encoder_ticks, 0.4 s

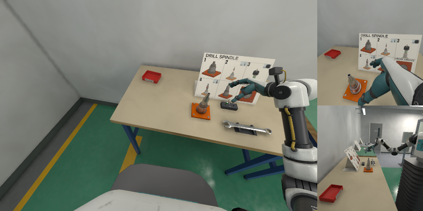R joints 24 43 110 61 -76 42, 536 -307 223, 11 61 -79, 98 -18 0, 96, tips 15 -12 123, 24 105 124, 6 106 125, -10 41 66, -22 39 60. Torso joints 391. Base. Camera 74 6 628, 62 9 -78, 14 -99 -1
2318,2542,3297,2747,1178,2529,96,15,-12,123,24,105,124,6,106,125,-10,41,66,-22,39,60,391,0,0,2048

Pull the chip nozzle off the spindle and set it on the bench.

2326,2498,3296,2709,1159,2523,82,15,0,124,24,90,125,6,94,125,-10,41,66,-21,39,59,391,0,0,2048
